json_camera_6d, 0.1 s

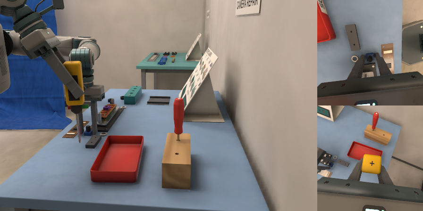R -205 -40 707, 51 79 33, 16 29 -94, 42. L -258 90 1010, 1 96 29, -99 -2 10, 40. Camera 402, 0 -96 -30
{"right": {"position": [-0.205, -0.040, 0.707], "rotation": [0.841, -0.540, -0.020, 0.165, 0.292, -0.942], "gripper": 0.042}, "left": {"position": [-0.258, 0.090, 1.010], "rotation": [-0.101, 0.294, -0.951, -0.995, -0.025, 0.098], "gripper": 0.040}}

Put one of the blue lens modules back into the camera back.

{"right": {"position": [-0.205, -0.041, 0.707], "rotation": [0.841, -0.540, -0.021, 0.165, 0.292, -0.942], "gripper": 0.032}, "left": {"position": [-0.258, 0.090, 1.010], "rotation": [-0.101, 0.294, -0.951, -0.995, -0.025, 0.098], "gripper": 0.000}}
